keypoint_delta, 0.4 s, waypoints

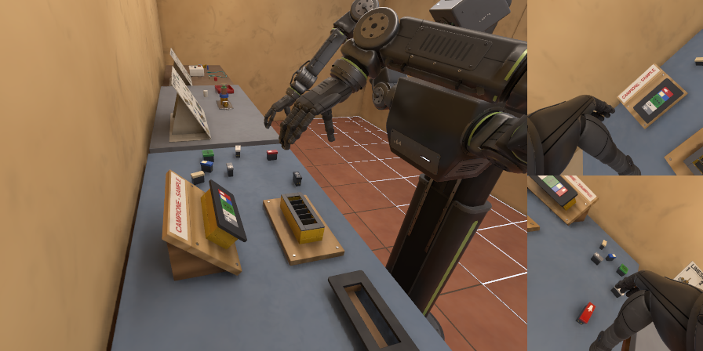R 79 389 1049, 0 100 0, -96 0 -27, 81, tips 13 -10 103, 18 89 104, 3 90 105, -11 90 102, -24 88 86. L 94 206 489, 0 100 0, 96 0 27, 81, tips 13 10 103, 18 -89 104, 3 -90 105, -11 -90 102, -24 -88 86. Base. Camera 539, 2 51 86, 100 -4 0

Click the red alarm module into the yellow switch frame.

R500500500500500501500500501 L506500487 B502489500
